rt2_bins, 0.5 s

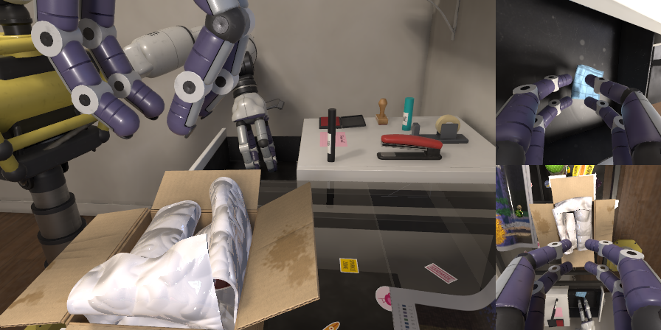R 817 -369 1051, 0 0 -100, -97 -25 0, 28, tips 30 -27 235, 29 27 234, -29 27 234, -29 -27 235. L 616 311 665, 32 -32 -89, 22 -89 40, 28, tips 29 27 235, 29 -27 234, -29 -27 234, -29 27 234. Camera 1032 -636 1125, -41 82 -40, 91 41 -7

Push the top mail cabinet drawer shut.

0 128 128 128 128 128 128 219 128 128 128 128 128 128 128 128 128 128 128 128 112 108 145 173 168 126 220 128 128 128 128 128 128 128 128 128 128 128 128
